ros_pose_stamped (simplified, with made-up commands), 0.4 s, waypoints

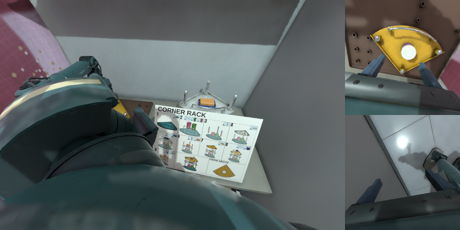R 32 -377 443, 1 -3 -100, -53 85 -3, 110. L 119 767 949, 0 -1 -100, -67 74 -1, 86. Base. Head 52 46. Camera 79 63 1389, 43 55 -72, 78 -62 0
right_pose: {position: {x: 0.0325, y: -0.3767, z: 0.4432}, orientation: {x: -0.274, y: 0.962, z: -0.015, w: 0.003}}
right_gripper: {position: 0.1100}
left_pose: {position: {x: 0.1187, y: 0.7672, z: 0.9488}, orientation: {x: 0.361, y: -0.933, z: 0.005, w: 0.000}}
left_gripper: {position: 0.0856}
base: {forward: 0.0000, left: 0.0000, turn_left: 0.000}
head: {pan: 0.901, tilt: 0.801}

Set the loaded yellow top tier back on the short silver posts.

right_pose: {position: {x: 0.0324, y: -0.3771, z: 0.4431}, orientation: {x: -0.274, y: 0.962, z: -0.015, w: 0.002}}
left_pose: {position: {x: 0.1035, y: 0.7818, z: 0.8731}, orientation: {x: 0.369, y: -0.929, z: -0.001, w: -0.001}}
base: {forward: -0.0007, left: -0.0002, turn_left: 0.000}
